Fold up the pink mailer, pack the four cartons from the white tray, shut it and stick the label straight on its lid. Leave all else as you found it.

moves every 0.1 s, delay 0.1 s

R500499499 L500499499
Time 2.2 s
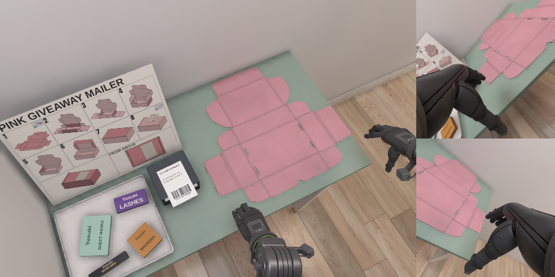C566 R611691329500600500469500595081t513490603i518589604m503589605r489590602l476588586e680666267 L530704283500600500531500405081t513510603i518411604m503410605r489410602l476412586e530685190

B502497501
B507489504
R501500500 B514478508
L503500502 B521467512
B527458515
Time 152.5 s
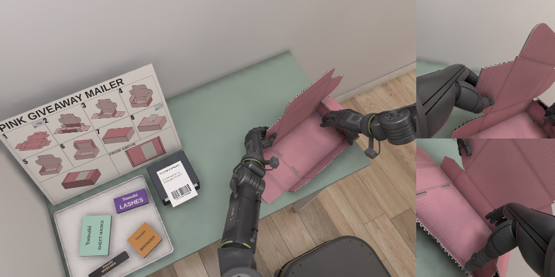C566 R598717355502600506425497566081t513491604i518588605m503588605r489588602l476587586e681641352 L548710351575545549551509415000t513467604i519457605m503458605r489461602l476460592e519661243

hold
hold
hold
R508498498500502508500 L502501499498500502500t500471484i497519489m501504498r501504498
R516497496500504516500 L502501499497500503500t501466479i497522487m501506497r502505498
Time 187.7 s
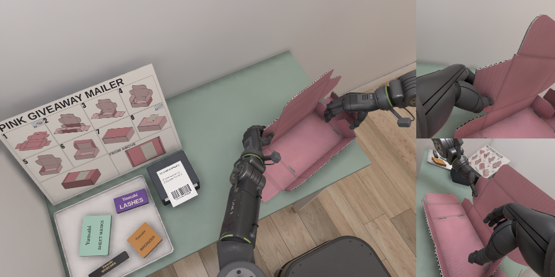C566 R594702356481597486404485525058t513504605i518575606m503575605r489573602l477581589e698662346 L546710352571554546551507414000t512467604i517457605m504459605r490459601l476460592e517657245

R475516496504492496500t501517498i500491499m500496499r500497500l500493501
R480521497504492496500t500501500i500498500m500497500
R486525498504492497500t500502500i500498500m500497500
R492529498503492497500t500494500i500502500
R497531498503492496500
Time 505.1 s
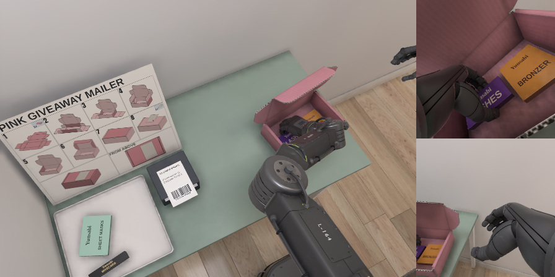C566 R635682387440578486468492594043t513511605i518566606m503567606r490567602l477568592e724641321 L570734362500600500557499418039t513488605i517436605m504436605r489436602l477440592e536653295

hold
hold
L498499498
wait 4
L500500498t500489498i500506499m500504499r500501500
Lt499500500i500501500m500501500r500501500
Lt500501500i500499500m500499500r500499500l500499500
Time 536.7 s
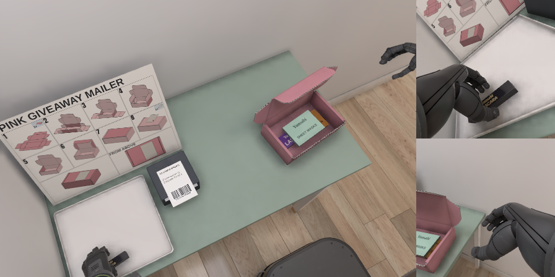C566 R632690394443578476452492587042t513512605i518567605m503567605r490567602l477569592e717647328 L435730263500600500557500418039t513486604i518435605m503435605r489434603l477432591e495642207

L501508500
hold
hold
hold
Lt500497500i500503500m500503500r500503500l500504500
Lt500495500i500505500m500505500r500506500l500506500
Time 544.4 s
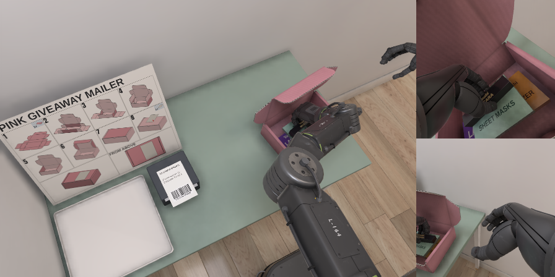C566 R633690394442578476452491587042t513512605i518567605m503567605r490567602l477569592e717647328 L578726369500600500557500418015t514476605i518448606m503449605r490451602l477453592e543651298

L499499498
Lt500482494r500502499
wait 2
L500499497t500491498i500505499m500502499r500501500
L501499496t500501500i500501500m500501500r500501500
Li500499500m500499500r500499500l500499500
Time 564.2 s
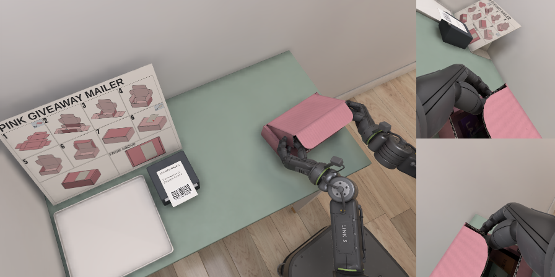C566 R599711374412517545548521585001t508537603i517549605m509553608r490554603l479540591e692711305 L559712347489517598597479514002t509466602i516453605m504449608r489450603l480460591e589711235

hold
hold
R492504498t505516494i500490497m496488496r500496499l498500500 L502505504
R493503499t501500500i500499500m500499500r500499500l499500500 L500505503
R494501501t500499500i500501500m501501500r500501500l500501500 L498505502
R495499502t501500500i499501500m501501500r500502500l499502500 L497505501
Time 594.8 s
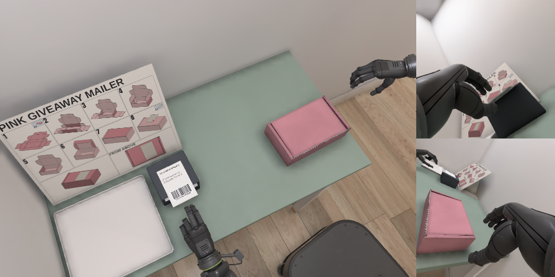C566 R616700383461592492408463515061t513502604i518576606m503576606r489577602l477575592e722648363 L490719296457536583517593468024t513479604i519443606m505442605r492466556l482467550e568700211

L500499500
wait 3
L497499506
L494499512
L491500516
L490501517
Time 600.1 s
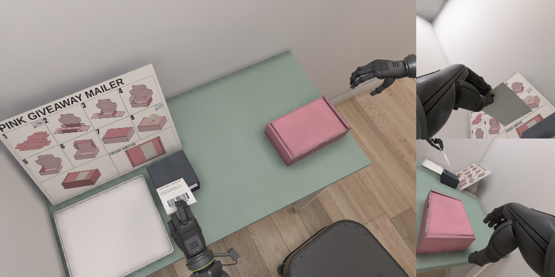C566 R616700383461592492408463515061t513502604i518576606m503576606r489577602l477575592e722648363 L485692294457536583516593468000t513464603i520457605m507456605r492465547l482465543e560691201

hold
hold
Le498498498
Le492491493
Le487483489
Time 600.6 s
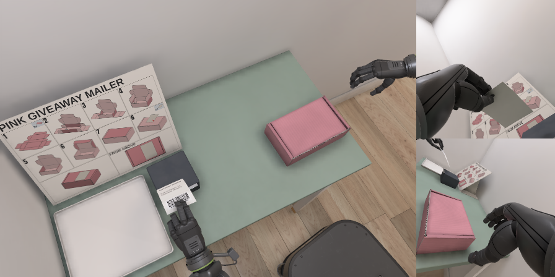C566 R616700383461592492408463515061t513502604i518576606m503576606r489577602l477575592e722648363 L484692294457536583516593468000t513464603i520457605m507456605r491464547l482465543e560691201

Le483478488
Le482475488
R501500499 Le480472490
Le478469491
Le476466493
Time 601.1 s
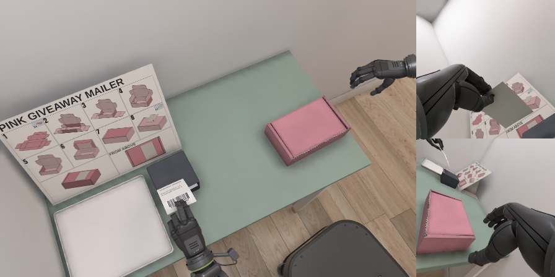C566 R616700383461592492408463515061t513502604i518576606m503576606r489577602l477575592e722649363 L485692294457536583516593468000t514464603i520457605m507456605r491464547l482465543e553682196

Le474463496
R500500499500499500500t500502500i500499500m500498500r500498500l500498500 L502499501e475463499
R492504499502496501500t500508500i500494500m500493500r500493500l500493500 L515498508e486479500
R482508498505491502500t500512500i500489500m500488500r500488500l500490500 L532498518e502501499
R475511498507488503500t500512500i500489500m500488500r500488500 L545499526e515521499
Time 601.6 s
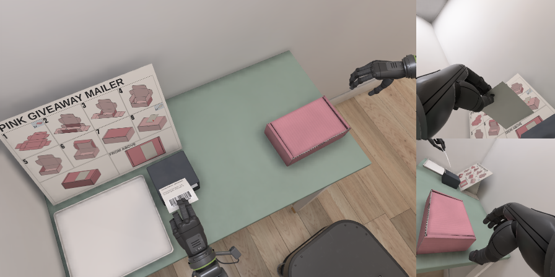C566 R614701383461592492408462512052t513507605i518572606m503572606r489572602l478569593e722649364 L487692296457536583516593468000t514464603i520457605m507456605r491464547l482465543e543667194

R473512498508486503500t500511500i500489500m500487500r500488500l499492499 L550499529500500500500e522532502
R473511498508486503500t500510500i500487500m500487500r500488500l499490500 L551499529500500500500e525537505
R474510498507487503500t500510500i500493500m500494499r500494500l500496500 L552499528
R481507499505491503500t500503500i500493499m500495499r500494500l500495500 L552500528
Rt500504500 L552500528
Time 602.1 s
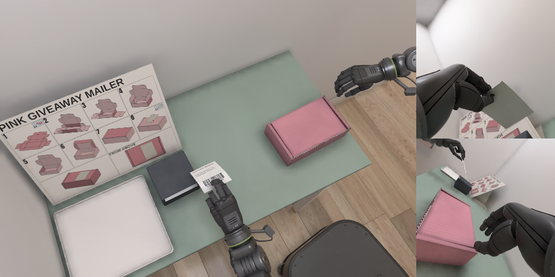C566 R602706382459591493410458489019t513523605i518556606m503554605r489556602l477557592e710658366 L508692308456537582517593468000t514464603i520457605m507456605r491464547l482465543e553680195

Rt500502499 L551500528
Rt501513496i499493498m500496499 L551499527t504482492m497511494e541538523
Rt500502499i499500500m500499500 L550499527e544536527
Rt500508498i500497499m500498499 L550499528e549533530
Rt499495502i501503501m500502501 L549500529e550530533
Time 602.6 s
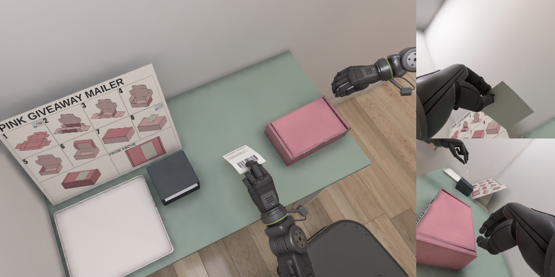C566 R601706382458590494411457486006t514531602i517549604m503550605r489552602l476554592e708660367 L528692320456536582517593468000t514464603i520457605m507457604r491464547l482465543e571699204

L549501530e548523533
L548504531
L547505532e531512530
L546505533e513508527
L546506534e497505525
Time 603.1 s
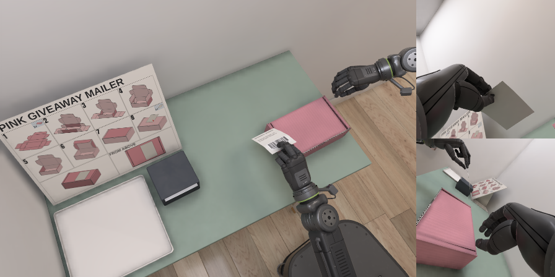C566 R601706382458590494411457487013t512527604i518552605m503552606r489552602l476554592e708660366 L552694335456536582517593468000t514464604i520457605m507457604r491464547l482465543e592709218

L546507533e487504525
L547508532e483502528
R500499498 L547509530e482502531
L546510530e485500535
L545514529500500500500e496501536
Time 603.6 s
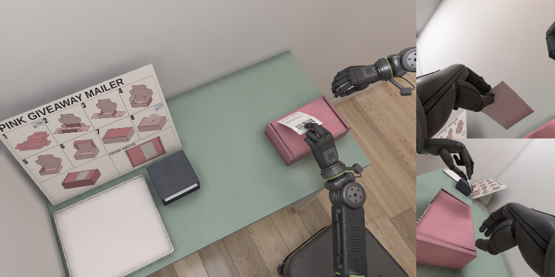C566 R601706382458590494411457487013t512527604i518552605m503552606r489552602l476554592e708660367 L572697350456536582517593468000t514464604i520457605m507457604r491464547l482465543e588711230

L542516527
L530513519
hold
hold
hold
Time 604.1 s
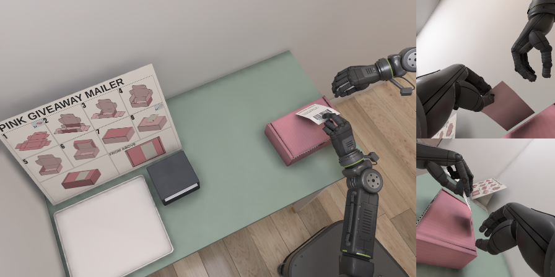C566 R601706382458590494411457487013t512527604i518552605m503552606r489552602l476554592e708660367 L586703360456536582517593469000t514465604i520457605m507457604r491464547l482465543e589711243

hold
hold
hold
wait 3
R495501496 L498502500
R490504494 L498506500
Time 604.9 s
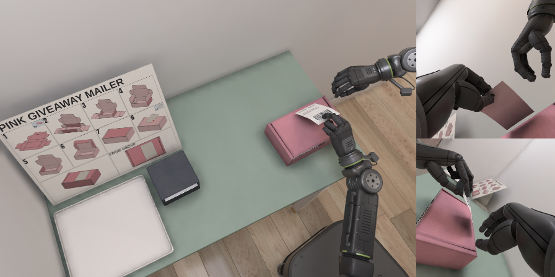C566 R601706382458590494411457487013t512527604i518552605m503552606r489552602l476554592e708660367 L586703360456536582517593468000t514465604i520457605m507457604r491464547l482465543e590711243

R487506492 L499509497
R486506492 L501511493
R487506492 L503511492
R487506491 L503510493
R487506491 L503509494
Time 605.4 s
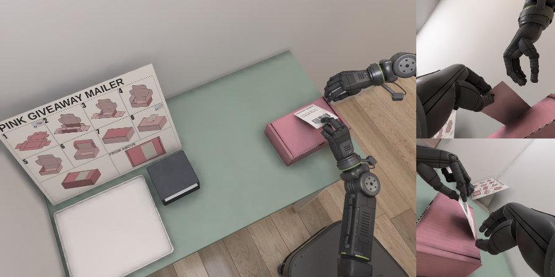C566 R595709379458590494411457487013t512527604i518552605m503552606r489552602l476554592e704662367 L586707358456536582517593468000t514465604i520457605m507457604r491464547l482465543e589711242

R486506490 L502509494
R486506490e486500503 L502510494
R487506490 L502512494
R491503494 L502511495499500499500
L501509496498500499500
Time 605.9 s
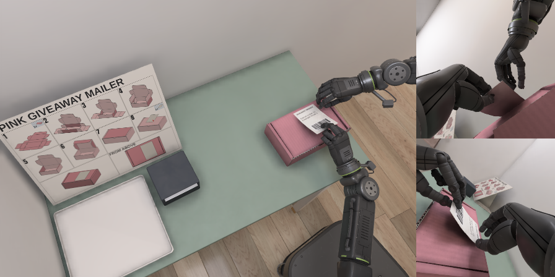C566 R589712376458590494411457487013t512527604i518552605m503552606r489552602l476554592e698663368 L587712356456536582517593468000t514465604i520457605m507457604r491464547l482465543e588711240

L500505497
R500499498
hold
L500500499
hold
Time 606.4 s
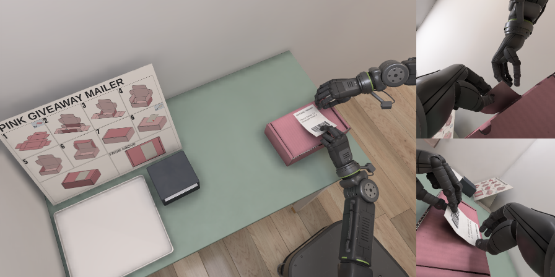C566 R589712375458590494411457487013t512527604i518552605m503552606r489552602l476554592e697663368 L587714355456538582517593467000t514465604i520457605m507457604r491464547l482465543e589711239

hold
hold
R493501497502497493500 L500499499
R486503495503495487500
R481503493504493483500
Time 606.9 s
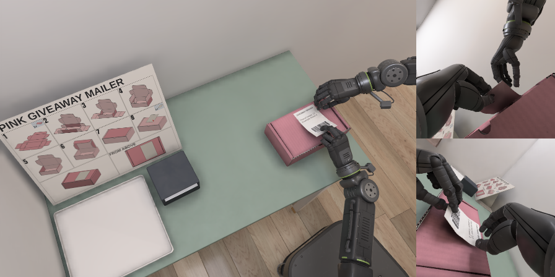C566 R588713375461592494409461484013t512527604i518552605m503552606r489552602l476554592e696662369 L587714356456538582517593467000t514465604i520457605m507457604r491464547l482465543e589711240

R480502493504493481500
R481502493505493481500
R482502494505493482500
R488505495503495488500 Lt503482492i497509496m497509495
R494508497
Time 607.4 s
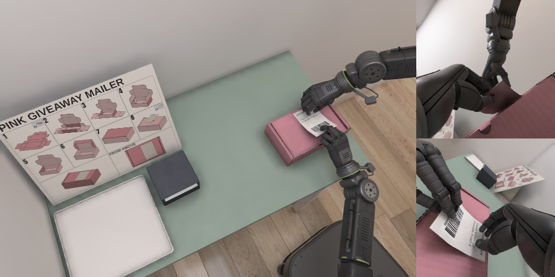C566 R580715373488599497405488473013t512527604i518552605m503552606r489552602l476554592e679654372 L587714355456538582518593467000t514465604i520457605m507457604r491464547l482465543e589711240

R499511498
R500511499 Li498511495m499507496
R500508499501500500500 Lm500506497
hold
Lt502482491i497508496
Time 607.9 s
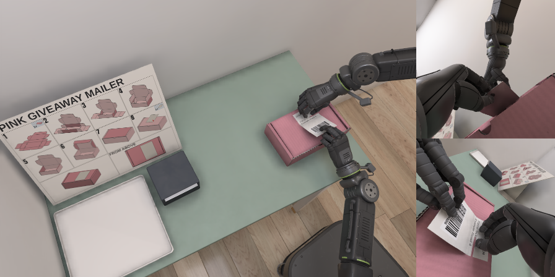C566 R579718372491600498405491471012t513527604i518552605m503552606r489552602l476554592e675655371 L587714355456538582517593467000t514465604i521457605m505456605r491464547l482465543e589711240

hold
hold
Lt501491497i498505499m499504498
Lt500501500i500501500m500501500
Rt499499501 Li501500500m500499500
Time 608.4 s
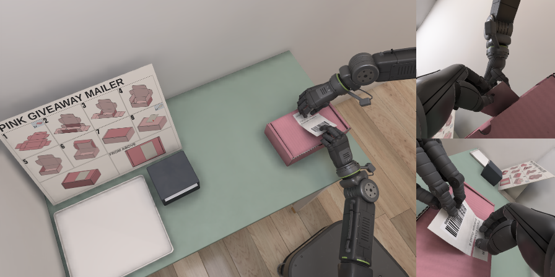C566 R579718372492600498405492471012t513527604i518552605m503552606r489552602l476554592e674655371 L587714355456538582517593467000t514464604i521456606m505456605r491464547l482465543e589711240

Lt500502500i501499499
Lt500502500i500498500m500498500
Rt499498500 Lt501503500i500497500m500497500
Lt500509500i500491500m500491500r500502502l500500501
Lt499511500r501503503l500502505
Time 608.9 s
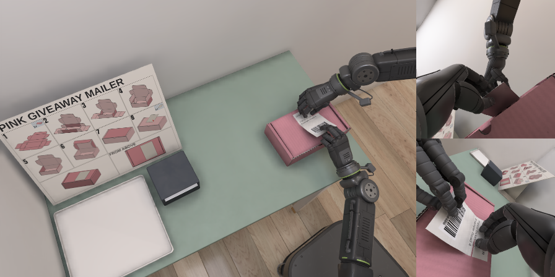C566 R579718372492600498405492471013t513527604i518552605m503552606r489552602l476554592e674655371 L587714355456538582517593467003t514469604i522453605m505453605r491464547l482465543e589711240

Lt499511500i499494500r500501505l500501503
Lt498508500i498497500r500500503
Rt498498501 Lt498505501r500501503l501500501
Lt498502501r500500502
Lt499500501r500500502l500500501
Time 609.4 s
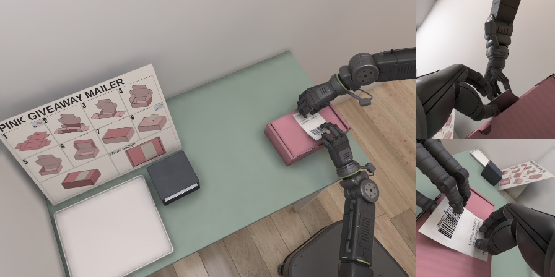C566 R579718372492600498405492471013t513527604i518552605m503552606r489552602l476554592e674655371 L587714355456538582517593467024t513482604i520445605m505446605r492467553l482467547e589711240

Lt499498500l500500501
Lt499497500r500500502l500500501
Lt499497500l500500501
Lt500497500l500500501
Rt498497501 Lt500497500
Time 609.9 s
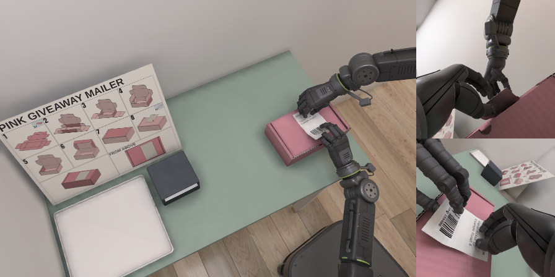C566 R579718372492600498405492471013t513527604i518552605m503552606r489552602l476554592e674655371 L587714355456538582517593467021t512479605i520445605m505446605r492467555l482467549e589711240

L501499498l501500501
L502499495
L503498493
L504497492
L506496488t500498499
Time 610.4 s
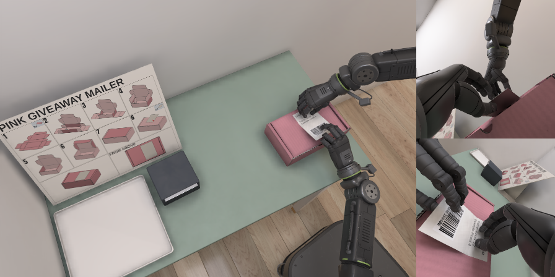C566 R579718372492600498405492472013t513527605i518552605m503552606r489552602l476554592e674655371 L588714354456538582518593467020t513478605i520445605m505446605r492467556l482467550e589711239

L507496484
L509496481
Rt495495501 L508497482
L499494477499500499500e495498478
L486489470497500498500e488495468
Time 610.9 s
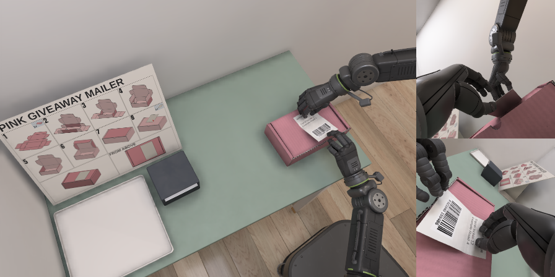C566 R579718372492600498405491471012t513528604i518552605m503552606r489552602l476554592e674655371 L591712348456538582518593467018t513476604i520445605m505446605r492467556l482467550e590711233

Rt496494501 L473485465495500497500
L465484467495500497500
L460484471495500497500
Rt496494501 L458484473495500498500
L457484475495499498500
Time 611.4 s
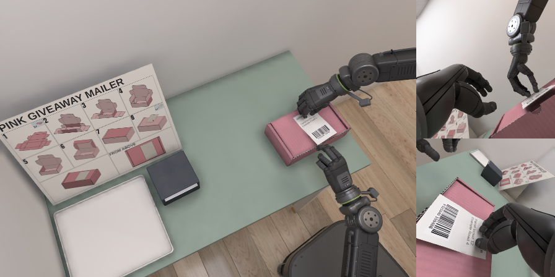C566 R579718372492600498405491471012t513528605i518552605m503552606r489552602l476554592e674655371 L578706333459546579522589459018t513476604i520445605m505446605r492467556l482467550e584708218

Rt495493500 L457485476495499498500e469482474
L457485477495499497500
L458484477495500498500
L457483476495500498500
L457483477495500498500
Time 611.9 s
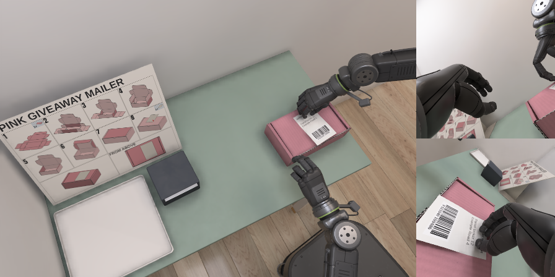C566 R579718372492600498405492472013t513527604i518552605m503552606r489552602l476554592e674655371 L559700322461554575525584452018t513476604i520445605m505446605r492467556l482467550e570699206

Rt495494502 L468487483496499498500
hold
hold
Rt495494501
hold
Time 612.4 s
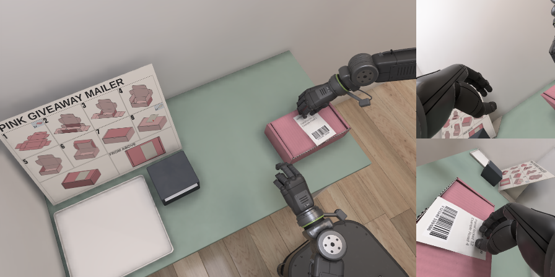C566 R579718372492600498405492472013t513527605i518552605m503552606r489552602l476554592e674655371 L549696317462558572527582449018t513476604i520445605m505446605r492467556l482467550e559689199

hold
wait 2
L501500502
hold
hold
Rt494493501 L501500500
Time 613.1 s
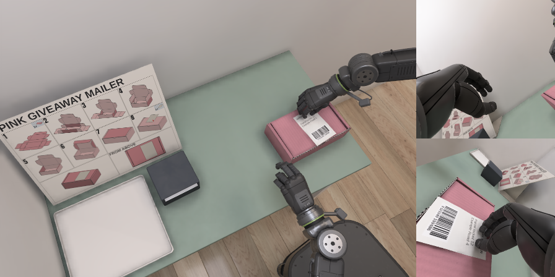C566 R579718372492600498405492472013t513527605i518552605m503552606r489552602l476554592e674655371 L549696317462558572527582449018t513476604i520445605m505446605r492467556l482467550e559689200

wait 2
R502505502500501500500
R502505503500502500500
R502505504500503500500
R502504504500503501500e500497501
R502504504500503501500e500497501
R502504505500503501500e502500500
